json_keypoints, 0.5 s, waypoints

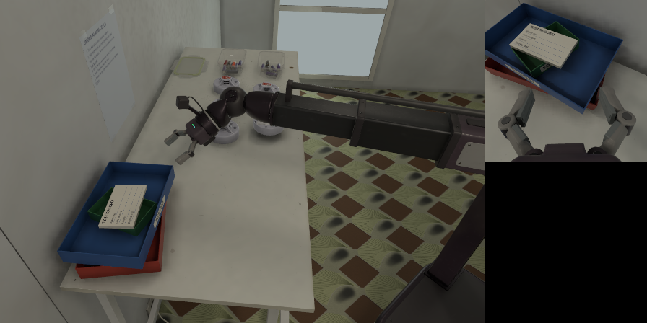R 649 -712 143, 86 -18 -48, -20 -98 1, 68. Camera 938 -102 682, -49 -58 -66, -77 64 0
{"arm": {"points": [546.3, -690.8, 200.3, 658.1, -668.7, 142.4, 640.5, -755.4, 142.8]}}

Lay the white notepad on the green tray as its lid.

{"done": true}
